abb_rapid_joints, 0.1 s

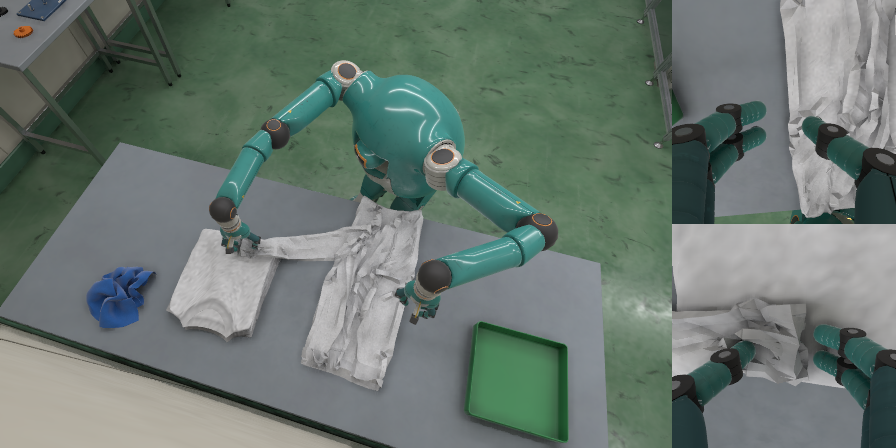R joints 114 20 -78 28 -84 89 -107, 658 -40 75, -4 3 -100, 76 -65 -5, 46, tips 0 -32 145, 12 31 146, -12 31 146. L joints 106 113 -74 107 -71 94 -46, 401 470 202, 0 0 -100, 42 -91 0, 28, tips 0 23 146, 12 -22 147, -12 -22 147. Torso joints 407. Base. Camera 755 558 1218, -30 -36 -88, -78 62 1
T_ROB_R: MoveAbsJ [114.1,20.3,-77.8,28.4,-84.0,89.4,-107.5], vmax, fine, tool0;
T_ROB_R: g_MoveTo 45.9;
T_ROB_R: Set_thumb [0.0,-31.7,145.4];
T_ROB_R: Set_index [11.5,31.2,146.3];
T_ROB_R: Set_middle [-11.5,31.4,146.3];
T_ROB_L: MoveAbsJ [105.9,113.4,-73.8,106.6,-71.2,93.8,-45.8], vmax, fine, tool0;
T_ROB_L: g_MoveTo 27.9;
T_ROB_L: Set_thumb [0.0,23.3,145.6];
T_ROB_L: Set_index [11.5,-21.8,146.8];
T_ROB_L: Set_middle [-11.5,-21.8,146.6];
Set_torso [406.9];
Set_base [0.0,0.0,0.0];

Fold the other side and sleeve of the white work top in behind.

T_ROB_R: g_MoveTo 33.8;
T_ROB_R: Set_thumb [0.0,-22.7,143.4];
T_ROB_R: Set_index [11.5,24.2,145.3];
T_ROB_R: Set_middle [-11.5,24.4,145.3];
T_ROB_L: g_MoveTo 28.0;
T_ROB_L: Set_thumb [0.0,23.6,145.6];
T_ROB_L: Set_index [11.5,-22.0,147.1];
T_ROB_L: Set_middle [-11.5,-22.1,146.7];
Set_base [0.0,0.1,0.0];
